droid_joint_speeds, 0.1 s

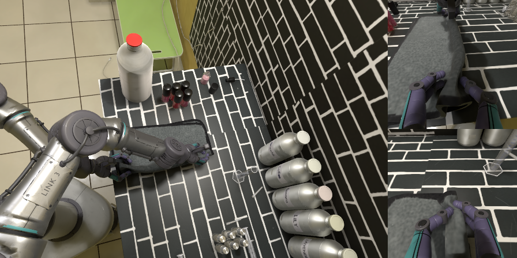R joints 83 -19 -57 81 148 -18 16, 440 -364 821, 52 -50 -69, -66 -75 5, 0, tips 0 -3 93, 8 6 96, -8 8 96. L joints 57 -9 75 85 6 53 -21, 282 -197 824, 52 -62 -59, -79 -60 -7, 20, tips 0 16 96, 8 -15 97, -8 -15 97. Torso joints 330. Camera 192 -315 1545, 38 3 -92, 51 -84 19

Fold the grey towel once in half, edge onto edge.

[0.00, 0.00, 0.00, 0.00, 0.00, 0.01, 0.00, 1.00, 0.000, 0.000, 0.000, 0.000, 0.000, 0.000, 0.000, 0.000, 0.000, -0.20, 0.07, 0.16, -0.01, -0.14, -0.03, 0.34, 0.74, 0.000, 0.000, 0.000, 0.000, 0.000, 0.000, 0.000, 0.000, 0.000, 0.000]
